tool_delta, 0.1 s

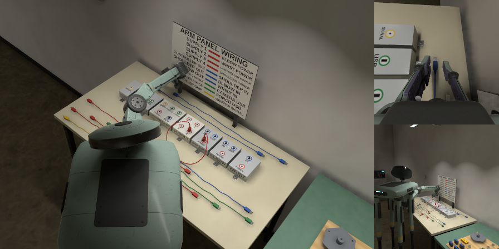R -75 1512 1684, -47 76 44, 64 -5 76, 28. Base. Camera 1586, 4 74 67, 100 -6 0

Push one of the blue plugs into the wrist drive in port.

R499500501500500500500 B500500500
